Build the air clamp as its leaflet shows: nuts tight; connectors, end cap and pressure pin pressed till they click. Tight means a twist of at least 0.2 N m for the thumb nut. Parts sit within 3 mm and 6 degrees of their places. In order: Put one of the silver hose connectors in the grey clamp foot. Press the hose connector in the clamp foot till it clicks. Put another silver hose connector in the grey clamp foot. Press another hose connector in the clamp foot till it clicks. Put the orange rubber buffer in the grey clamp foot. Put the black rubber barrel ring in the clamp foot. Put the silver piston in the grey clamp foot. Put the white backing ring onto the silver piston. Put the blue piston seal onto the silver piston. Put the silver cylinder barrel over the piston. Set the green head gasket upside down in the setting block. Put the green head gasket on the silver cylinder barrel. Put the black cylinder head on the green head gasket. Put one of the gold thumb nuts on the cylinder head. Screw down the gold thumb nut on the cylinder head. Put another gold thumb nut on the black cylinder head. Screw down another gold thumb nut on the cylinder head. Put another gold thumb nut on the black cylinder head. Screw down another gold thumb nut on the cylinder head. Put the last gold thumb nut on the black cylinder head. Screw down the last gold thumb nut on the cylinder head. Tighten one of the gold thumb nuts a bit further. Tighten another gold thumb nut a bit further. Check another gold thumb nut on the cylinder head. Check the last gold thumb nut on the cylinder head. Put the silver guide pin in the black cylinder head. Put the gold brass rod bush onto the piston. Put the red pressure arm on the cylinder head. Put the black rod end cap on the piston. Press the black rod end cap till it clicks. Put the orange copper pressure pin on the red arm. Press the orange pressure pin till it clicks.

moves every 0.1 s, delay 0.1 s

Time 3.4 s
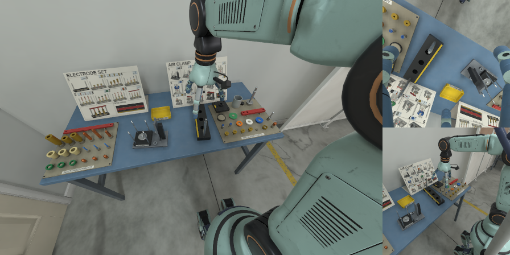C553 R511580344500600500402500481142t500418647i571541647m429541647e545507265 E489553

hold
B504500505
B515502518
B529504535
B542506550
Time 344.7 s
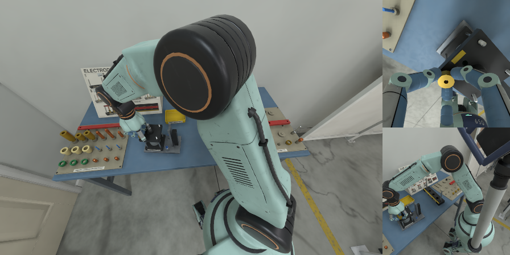C554 R440628328500600500599500514019t500483646i515508646m484511646e504523288 E476554

hold
Rt500510495i485493492m513489492
Rt500503499i495497498m505496498
Rt500499500i501500500m499501500
Rt500497500i502501500m497502500
R499500499t500495500i504502500m496502500
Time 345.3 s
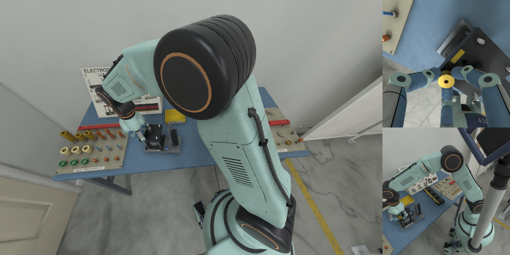C554 R439628328500600500599500513022t500482646i516509647m483512646e504523288 E476554

Rt500494500i506504499m494502500
Rt500495501i506504500m496500501
Ri503502500
R500500500500497500500
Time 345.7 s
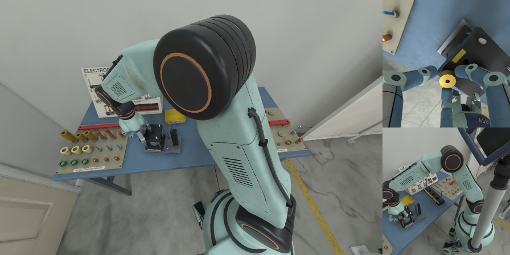C554 R439628328500600500599500513033t500476646i521512646m478513646e504523288 E476554

R500500500500477500500
R501500500500456500500
R500501500500447500500
R500501500500445501500
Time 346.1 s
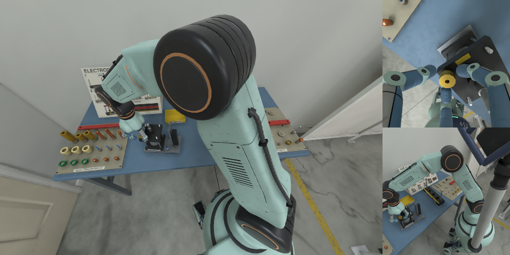C554 R439628328500600500584500554035t500475647i522513646m478513647e504523288 E476554

R500500500500445501500
R500499500500448500500
R500500500500468500500
R500500500500489500500
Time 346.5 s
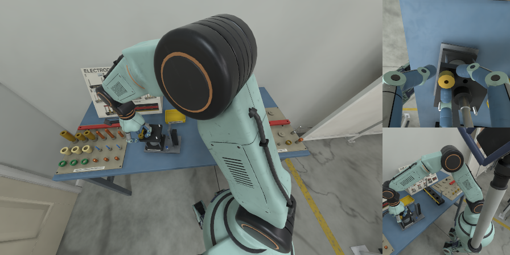C554 R439628328500600500529500596035t500475647i522513646m478513647e504523288 E476554

R500500500
hold
Rt500505500i496498500m505497500
hold
Rt500505500i496498500m505497500
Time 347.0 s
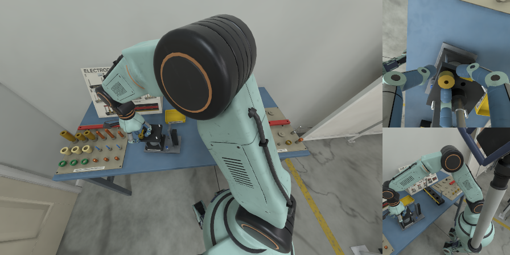C554 R439628328500600500519500598033t500476647i522512646m479512647e504523288 E476554

Rt500505500i496498500m505497499
Rt500505500i496498500m501500499
Rt500505500i496498500
Rt500500499i496498500
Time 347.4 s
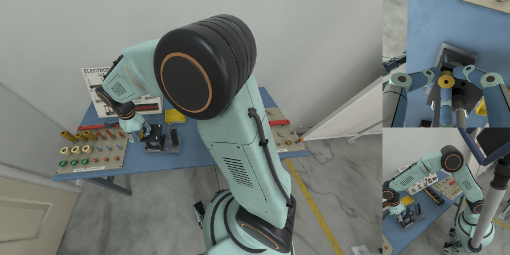C554 R439628328500600500519500598022t500482647i517510646m482510647e504523288 E476554

Rt500503498i497498498m504497498
R500500501500502500500t500509496i491494495m512493495
R500500500500514500500t500513494i487492492m516490492
R500500500500528500500
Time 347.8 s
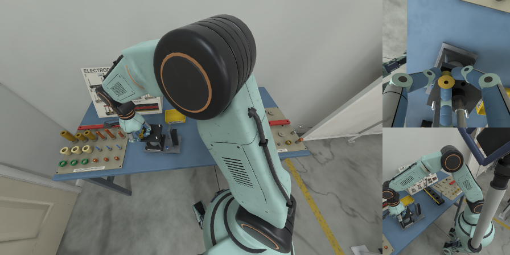C554 R439628328500600500523501597019t500483646i515508646m483510646e504523288 E476554

R500500500500540500500i487493493
R500499500500549500500t500513494i485492492m515490492
R500499500500551500500t500514493i483491490m517489490
R500499500500550500500t500516492i481490489m519488489
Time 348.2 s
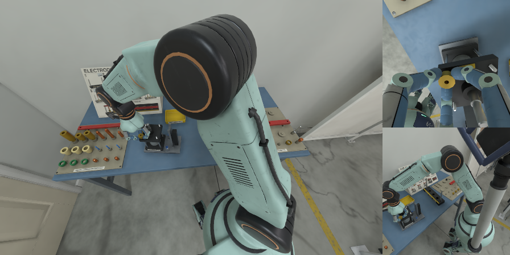C554 R439628328499600500576501564019t500484646i515508646m484510646e504523288 E476554

R500499499500542500500m519487488
R500499499499531500500
R500499499499516500500
R500499499500505500500
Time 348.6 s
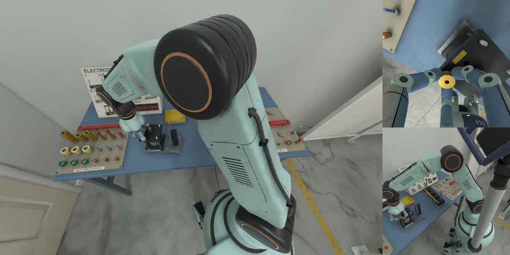C554 R439628328499600499599501514018t500484646i515508646m484510646e504523288 E476554

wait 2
Rt500508497i489495495m509493495
Rt500499500i499500500m501500500
Rt500498500i502501500m498501500
Rt500496500i503502500m497502500
Rt500492500i505503500m494503500
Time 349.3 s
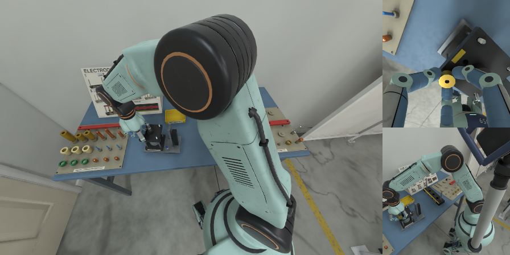C554 R439628328499600500599501512022t500482647i517509647m483511647e504523288 E476554

Ri506504500m495502500
Ri503502500
Rm499500500
R500500500500488500500
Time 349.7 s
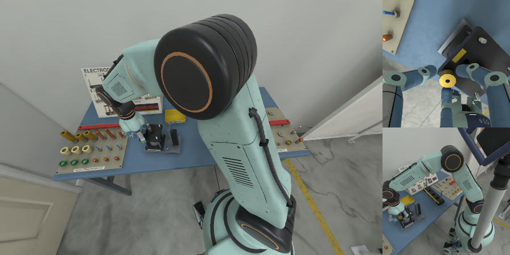C554 R439628328499600500599501513035t500475647i522513647m478514646e504523288 E476554

R500500500500466500500
R500500500500450500500
R500500500500446500500
R500500500500446500500
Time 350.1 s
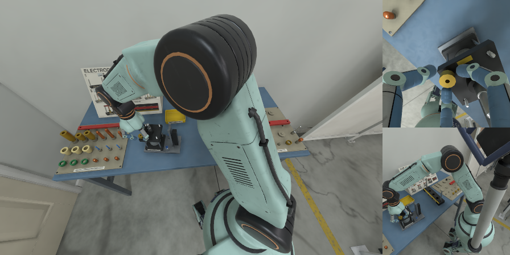C554 R439628328500600499584501554035t500475647i522513647m478513646e504523288 E476554

R500500500500445500500
R500500499500457500500
R500500499500479500500
R500500500
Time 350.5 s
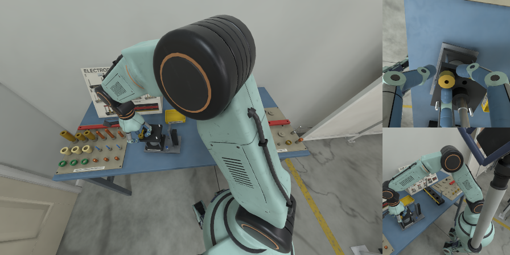C554 R439628328500600499523501597035t500475647i522513647m478513646e504523288 E476554

hold
hold
Rt500505500i496498500m504497500
hold
Rt500505500i496498500m504497500
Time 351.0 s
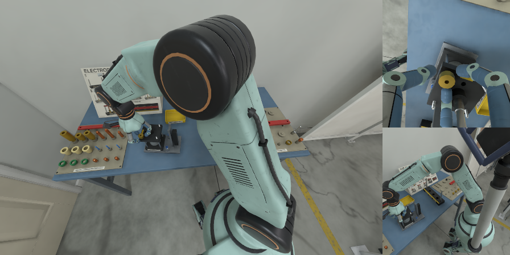C554 R439628328500600499519501598031t500477647i521512647m480512646e504523288 E476554

Rt500505500i495497500m504497500
Rt500505500m504497500
Rt500505500i495497500m499500500
Rt500501499i498499499m502499499
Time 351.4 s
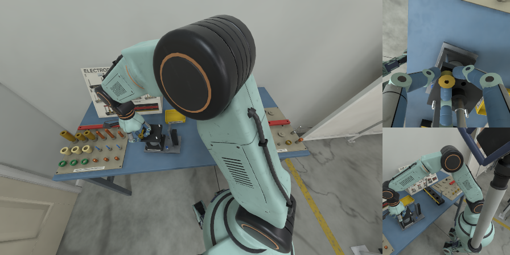C554 R439628328500600499519501598022t500482647i517510647m482510647e504523288 E476554

Rt500506497i491495495m510494495
Rt500511494i485492491m517491491
Rm516491492
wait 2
R500499500500507501500
R500500500500520500500
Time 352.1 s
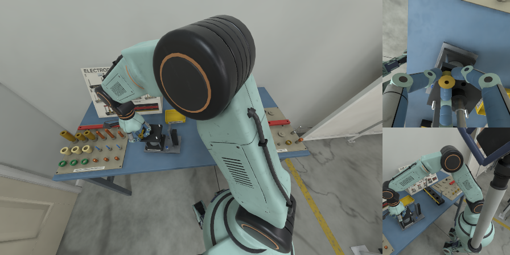C554 R439628328500600499521501598019t500484646i515509646m483510646e504523288 E476554

R500500500500534500500
R500500500500545500500
R500500500500551500500t500511495i484493492m515490492
R500500500500553500500t500512494i482492490m517489490
